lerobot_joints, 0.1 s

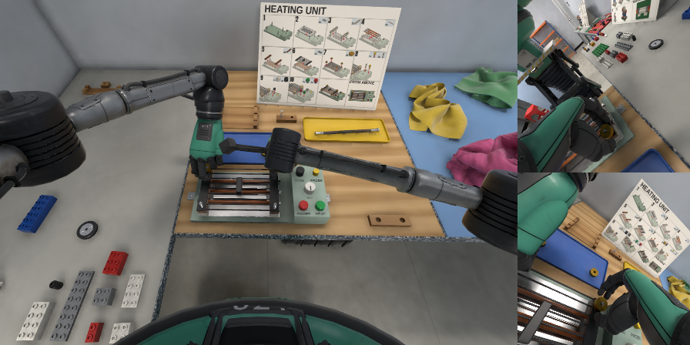R joints 53 31 -79 108 18 -85 83, 459 -41 864, 0 0 -100, 99 -15 0, 29, tips 12 24 124, 24 68 126, 6 68 125, -10 42 57, -22 41 52. L joints 75 18 -91 55 98 -107 -149, 461 135 863, 0 0 -100, 99 -14 0, 30, tips 17 -23 125, 24 -69 125, 6 -68 125, -10 -43 57, -22 -41 52. Torso joints 318. Base. Head 0 52. Camera 99 0 1363, 57 0 -82, 0 -100 0
{"right_j1.pos": 53.5, "right_j2.pos": 31.1, "right_j3.pos": -78.5, "right_j4.pos": 107.6, "right_j5.pos": 18.3, "right_j6.pos": -84.9, "right_j7.pos": 83.0, "right_grip.pos": 30, "right_thumb_x.pos": 12.2, "right_thumb_y.pos": 23.7, "right_thumb_z.pos": 124.3, "right_index_x.pos": 24.0, "right_index_y.pos": 67.6, "right_index_z.pos": 125.6, "right_middle_x.pos": 6.5, "right_middle_y.pos": 68.1, "right_middle_z.pos": 125.0, "right_ring_x.pos": -9.6, "right_ring_y.pos": 42.2, "right_ring_z.pos": 56.6, "right_little_x.pos": -22.1, "right_little_y.pos": 41.2, "right_little_z.pos": 51.6, "left_j1.pos": 75.0, "left_j2.pos": 17.8, "left_j3.pos": -90.9, "left_j4.pos": 55.4, "left_j5.pos": 97.9, "left_j6.pos": -106.8, "left_j7.pos": -148.5, "left_grip.pos": 31, "left_thumb_x.pos": 17.4, "left_thumb_y.pos": -23.4, "left_thumb_z.pos": 124.6, "left_index_x.pos": 24.4, "left_index_y.pos": -68.9, "left_index_z.pos": 125.4, "left_middle_x.pos": 5.6, "left_middle_y.pos": -68.0, "left_middle_z.pos": 124.7, "left_ring_x.pos": -9.8, "left_ring_y.pos": -42.6, "left_ring_z.pos": 57.0, "left_little_x.pos": -22.0, "left_little_y.pos": -41.1, "left_little_z.pos": 52.3, "t1.pos": 317.5, "forward.pos": 0.0, "left.pos": 0.0, "turn_left.pos": 0.0, "pan.pos": -0.1, "tilt.pos": 52.1}

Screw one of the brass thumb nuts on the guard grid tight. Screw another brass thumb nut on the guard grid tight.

{"right_j1.pos": 55.8, "right_j2.pos": 38.3, "right_j3.pos": -80.2, "right_j4.pos": 109.8, "right_j5.pos": 25.4, "right_j6.pos": -67.4, "right_j7.pos": 63.5, "right_grip.pos": 39, "right_thumb_x.pos": 14.0, "right_thumb_y.pos": 20.3, "right_thumb_z.pos": 124.4, "right_index_x.pos": 24.0, "right_index_y.pos": 72.6, "right_index_z.pos": 125.6, "right_middle_x.pos": 6.4, "right_middle_y.pos": 72.9, "right_middle_z.pos": 125.1, "right_ring_x.pos": -9.7, "right_ring_y.pos": 40.3, "right_ring_z.pos": 63.0, "right_little_x.pos": -21.0, "right_little_y.pos": 39.2, "right_little_z.pos": 57.5, "left_j1.pos": 73.1, "left_j2.pos": 22.6, "left_j3.pos": -86.9, "left_j4.pos": 56.8, "left_j5.pos": 104.4, "left_j6.pos": -100.9, "left_j7.pos": -131.4, "left_grip.pos": 40, "left_thumb_x.pos": 16.0, "left_thumb_y.pos": -20.1, "left_thumb_z.pos": 124.5, "left_index_x.pos": 23.4, "left_index_y.pos": -72.8, "left_index_z.pos": 125.4, "left_middle_x.pos": 5.7, "left_middle_y.pos": -73.0, "left_middle_z.pos": 124.8, "left_ring_x.pos": -9.9, "left_ring_y.pos": -40.8, "left_ring_z.pos": 63.8, "left_little_x.pos": -21.4, "left_little_y.pos": -39.9, "left_little_z.pos": 56.9, "t1.pos": 317.9, "forward.pos": 0.0, "left.pos": 0.0, "turn_left.pos": 0.0, "pan.pos": -0.1, "tilt.pos": 52.0}
